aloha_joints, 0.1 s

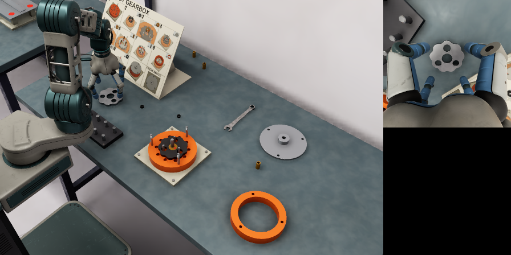R joints 32 -63 8 128 0 44 31, 456 62 917, 0 0 -100, 100 -1 0, 106, tips 0 -63 158, 63 0 157, 0 63 158, -62 0 158. Torso joints 591. Base. Camera -260 -983 1966, 52 45 -72, 66 -75 0
[0.565, -1.094, 0.131, 2.234, -0.003, 0.774, 0.545, 0.66, 0.000, -0.063, 0.158, 0.063, 0.000, 0.157, 0.000, 0.063, 0.158, -0.062, 0.000, 0.158, 0.591, 0.000, 0.000, 0.000]

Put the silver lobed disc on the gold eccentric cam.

[0.561, -1.094, 0.165, 2.249, -0.004, 0.725, 0.548, 0.67, 0.000, -0.063, 0.158, 0.063, 0.000, 0.157, 0.000, 0.063, 0.158, -0.063, 0.000, 0.158, 0.591, 0.000, 0.000, 0.000]
